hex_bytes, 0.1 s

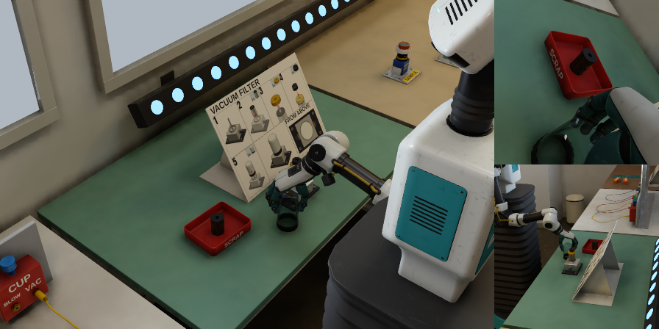R 109 1094 1195, 0 100 0, -100 0 0, 50, tips 15 13 124, 21 79 126, 4 79 126, -13 72 122, -28 74 109. Base. Camera 1161, 0 62 78, 100 0 0

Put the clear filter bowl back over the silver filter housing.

8007FE751800800800A00800800800800800800800800800800800800800800800800800800
